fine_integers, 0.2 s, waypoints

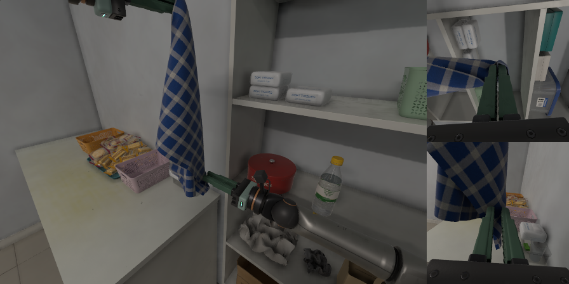R 580 -34 1020, 61 78 8, 79 -62 1, 11. L 558 27 1437, 54 -84 -8, 6 -6 100, 2. Head -5 24. Camera 132 -8 1336, 91 -8 -41, -9 -100 0
57951,-3427,102022,-15959,-7889,-17458,1084,55763,2747,143726,16022,4797,4240,197,-872,4187

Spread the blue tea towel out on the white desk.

57941,-3423,102021,-15960,-7903,-17452,2381,55761,2745,143734,16016,4800,4234,490,-886,4213
